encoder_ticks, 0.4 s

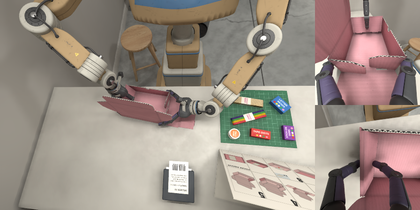R joints 87 35 -114 95 -63 -5 68, 380 -272 839, 0 2 -100, 15 99 2, 24, tips 0 -22 144, 0 19 145. L joints 62 1 -113 39 -7 45 144, 411 -78 838, -14 -88 -45, -99 15 0, 126, tips 0 83 141, 0 -84 140. Torso joints 551. Base. Camera 659 20 1573, -33 -16 -93, -8 99 -15
3033,2445,752,3134,1333,1987,2826,24,0,-22,144,0,19,145,2750,2060,766,2497,1970,2565,3688,126,0,83,141,0,-84,140,551,0,0,2048

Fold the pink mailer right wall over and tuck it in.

3028,2436,747,3120,1330,1986,2824,0,0,-9,142,0,3,140,2749,2058,766,2495,1970,2565,3689,126,0,81,142,0,-82,141,551,0,0,2048
